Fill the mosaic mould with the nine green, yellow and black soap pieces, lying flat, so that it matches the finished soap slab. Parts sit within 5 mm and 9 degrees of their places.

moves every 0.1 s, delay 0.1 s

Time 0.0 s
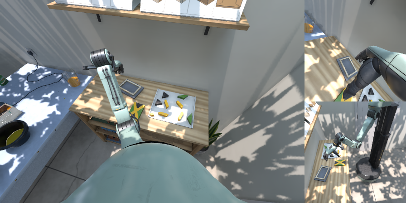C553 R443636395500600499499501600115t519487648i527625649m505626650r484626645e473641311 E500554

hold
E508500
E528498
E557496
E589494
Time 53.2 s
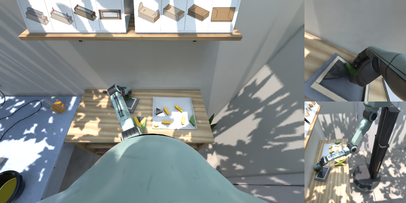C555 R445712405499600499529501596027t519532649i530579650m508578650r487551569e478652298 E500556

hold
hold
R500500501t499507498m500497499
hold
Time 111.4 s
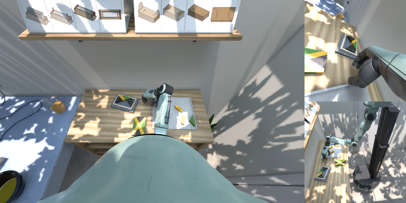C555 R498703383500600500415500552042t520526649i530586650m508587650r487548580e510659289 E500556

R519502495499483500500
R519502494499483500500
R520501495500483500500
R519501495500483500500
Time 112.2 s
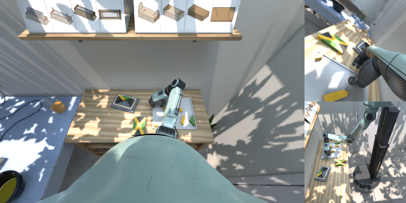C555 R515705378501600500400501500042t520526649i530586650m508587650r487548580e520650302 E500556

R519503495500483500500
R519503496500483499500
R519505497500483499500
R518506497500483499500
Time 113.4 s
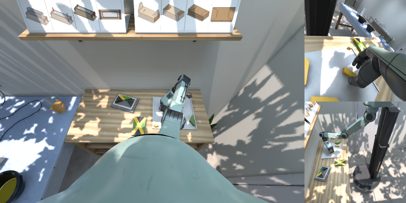C555 R532709375501600500414501449042t520526649i530586650m508587650r487548580e527638315 E500556

R499503500
R499505500
R499507501500501500500
R499508501
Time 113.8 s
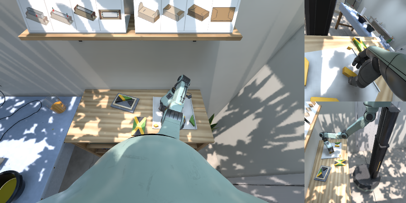C555 R532711375501600500414501449042t520526649i530586650m508587650r487548580e527638316 E500556

R499509500
R499508500
R500507501
R500505501
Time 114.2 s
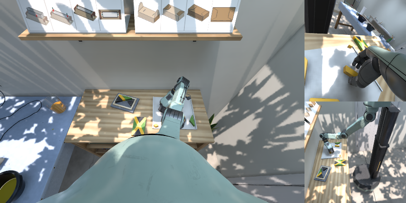C555 R532715376501600500413501450042t520526649i530586650m508587650r487548580e527636317 E500556

R500504500
R500503499
hold
R500500500
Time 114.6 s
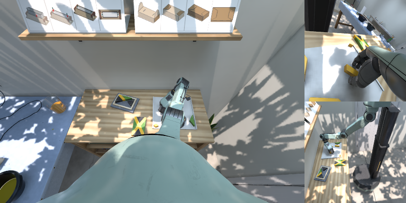C555 R532716376501600500413501450042t520526649i530586650m508587650r487548580e527636317 E500556

hold
hold
Rt500505500i500496500m500496500
Rt500506500i500495500m500495500
Rt500506500i500494500m500495500
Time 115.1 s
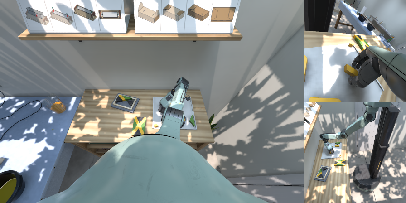C555 R532716376501600500413501450035t520529649i530583650m508584650r487548580e527636317 E500556

Rt500505500i500494500m500494500
Rt500505500i500494500m500494500
Rt500505500i500494500m500494500
Rt500505500i500494500m500494500
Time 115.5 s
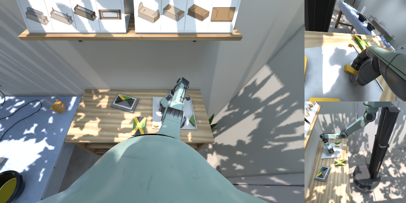C555 R532716376501600500413501450022t520535649i530576650m508577650r487548580e527636317 E500556

Rt499505500i500494500m500494500
Rt499500500i500499500m500494500
Rt500504499i500498499m500498499r500500499
Rt501507498i500498499r500500496
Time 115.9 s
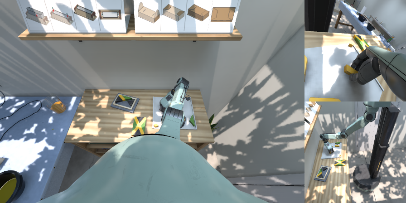C555 R532716376501600500413501450018t519535649i531573650m509573651r487548580e527636317 E500556

hold
Rt501509498i500496499m499497498r500500496
Rt500507498m499496498r500500496
hold
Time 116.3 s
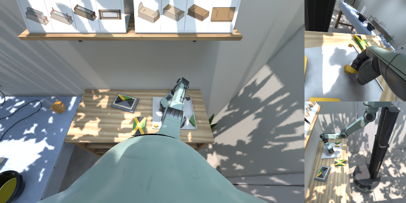C555 R532716376501600500413501450017t520537649i531573650m508574650r487548575e527636317 E500556

hold
Ri499496499m500496499r500501498
hold
hold
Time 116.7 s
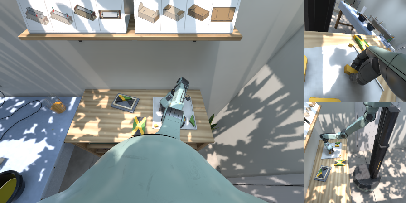C555 R532716376501600500413501450017t520537649i531573650m508573650r487549572e527636317 E500556

hold
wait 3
R500498500500501500500
R500496500t501508499r499501499
R500494500500501500500
